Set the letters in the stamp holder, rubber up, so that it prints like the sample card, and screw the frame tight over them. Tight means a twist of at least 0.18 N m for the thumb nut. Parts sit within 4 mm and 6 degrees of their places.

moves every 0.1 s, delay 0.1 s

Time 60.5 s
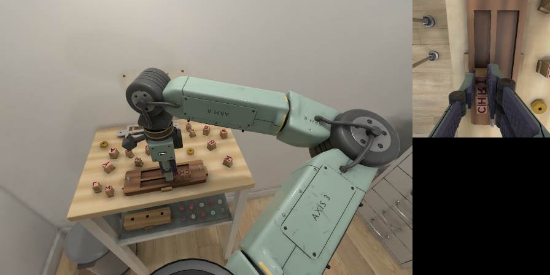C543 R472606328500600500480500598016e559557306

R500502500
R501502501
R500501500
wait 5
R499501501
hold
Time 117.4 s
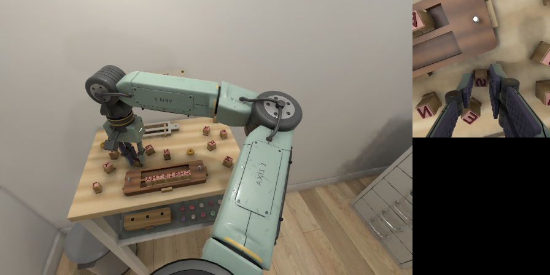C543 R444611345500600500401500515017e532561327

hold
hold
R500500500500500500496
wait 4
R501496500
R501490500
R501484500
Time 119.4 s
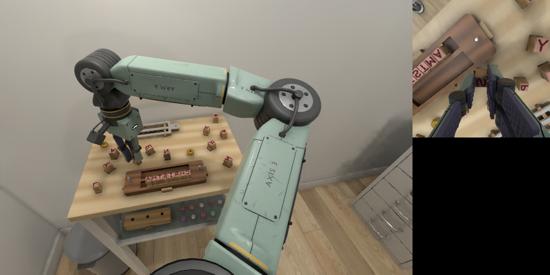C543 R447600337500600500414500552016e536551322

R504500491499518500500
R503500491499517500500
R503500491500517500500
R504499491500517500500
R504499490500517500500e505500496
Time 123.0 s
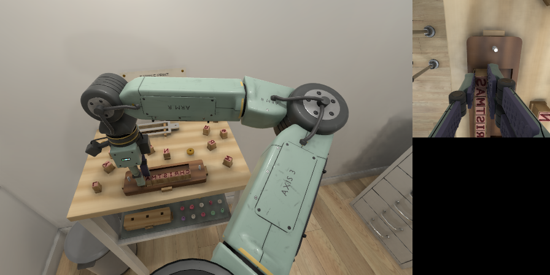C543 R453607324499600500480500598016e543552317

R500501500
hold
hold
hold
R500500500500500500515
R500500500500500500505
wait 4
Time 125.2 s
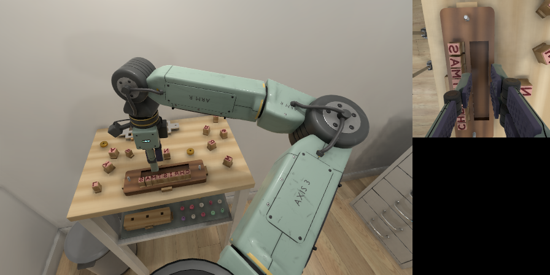C543 R464603338495600499485500599025e552556312

R523499533500503503500
R523499533500503503500
R523499532500502503500
R524498532500503503505
R523498530500503503500
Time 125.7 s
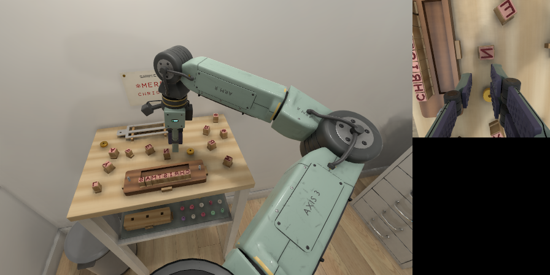C543 R477602356489599498490500599027e558561309

R522499530500503502500
R523500532500503502497
R524500533501503503500
R524500533501503503500
R523500532500503503500
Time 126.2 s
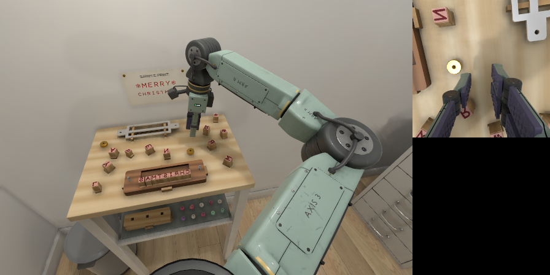C543 R491602375482598499496500600027e558564309

R522501532500502503500
R523501532501502502503
R522499531501503502500
R522498532501503503503
R522499532501503503500
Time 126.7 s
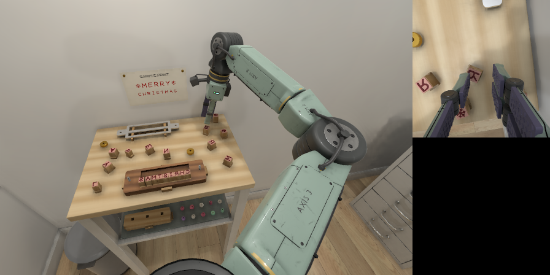C543 R503602392477597499500501600031e555566313

R521500530501503502500
R517502525501502502500
R512505517501502501500
R505506508
R501506503
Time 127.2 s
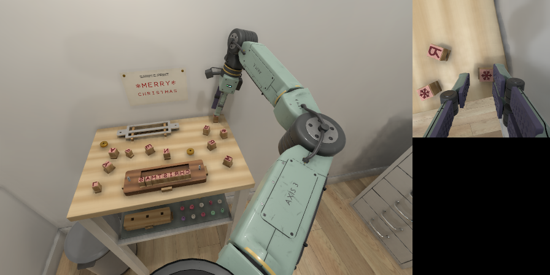C543 R510604402474597501503500600031e550567317

R499504500500500500500
hold
hold
hold
R500500501
R499502502
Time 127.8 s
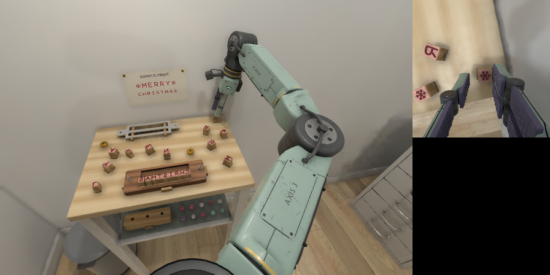C543 R510605402474597501503500600031e550568317

R499503502500499500500
R499505502
R499505503500499500500
R499505503
R500500500
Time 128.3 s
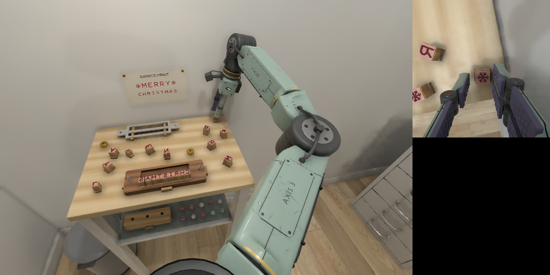C543 R509607403474597501502499600031e549569318

R500499500
hold
hold
hold
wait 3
R499501501
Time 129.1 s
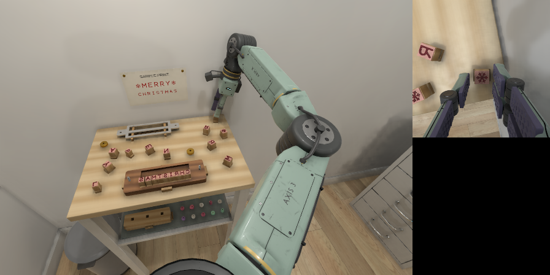C543 R509606403474597501502499600031e549568318

hold
hold
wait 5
R500502500499500501505
R500503499499500502503
R500503498500500503500
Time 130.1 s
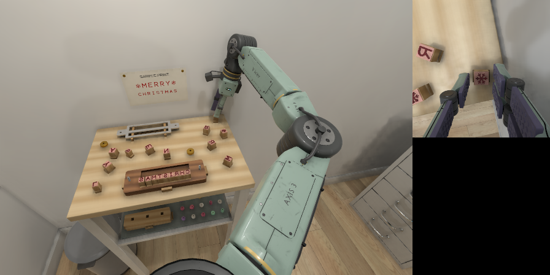C543 R509607403472596501502499600034e550569317

R499502498501500503500
R500501498500500502500
hold
R500500500
hold
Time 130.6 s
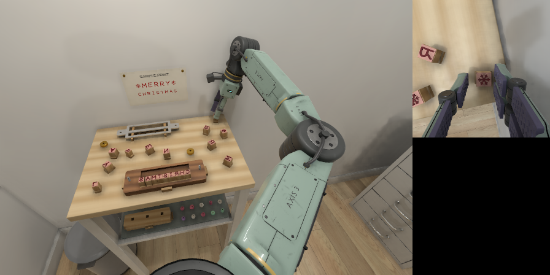C543 R509608402469595502502499600034e551571316

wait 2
R500501500
hold
R501503500
R501505500
R501506500
R500505500
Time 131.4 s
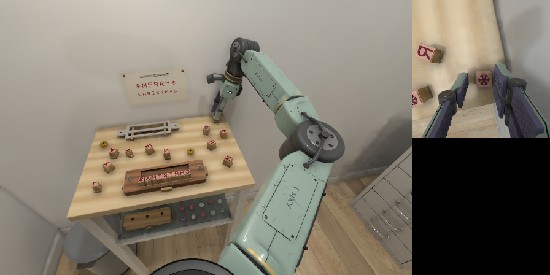C543 R509609402469595502502499600034e552572316

R500504500
R500503500
R501502500
hold
hold
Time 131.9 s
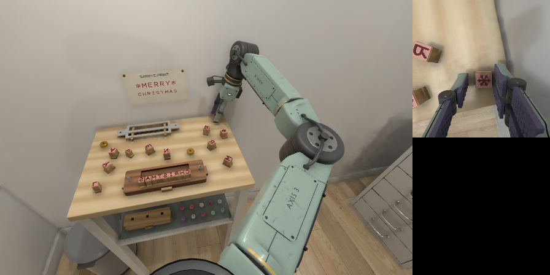C543 R509611402469595502502499600034e552572316

hold
R500500500500500500485
hold
hold
hold
hold
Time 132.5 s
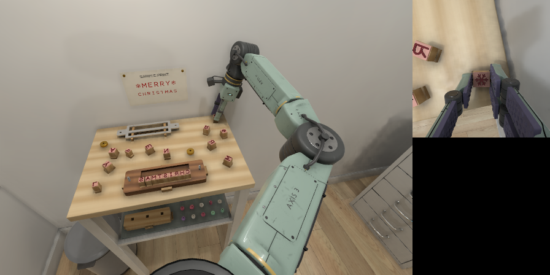C543 R509611402469595502502499600022e552572316

hold
hold
R499500500500500500496
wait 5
R500496499
R501491497
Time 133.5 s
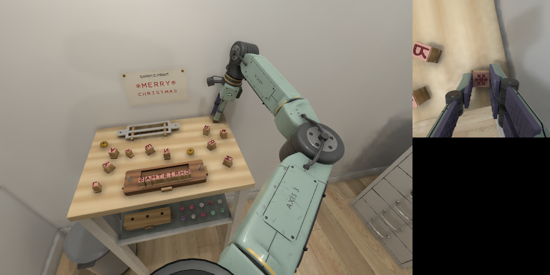C543 R509610402469595502502499600022e552572316

R501484495
R500481493
R497483489
R494487484
R491491477500498500500
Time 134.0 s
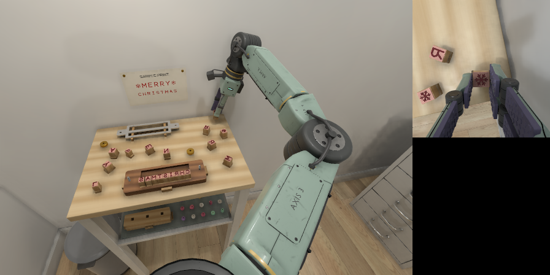C543 R508602397470595502502498600022e555568313

R488494472499497501500
R487496467499497501500
R485497464499496500500
R484499463499495500500
R483500464498495500500
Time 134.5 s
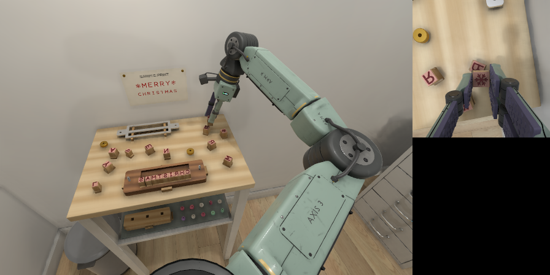C543 R501600381470595501497498600022e563569305

R482501464498496501500
R482501464499496501500
R484500463499496500500
R484499463499496500500
R484500463499496500500
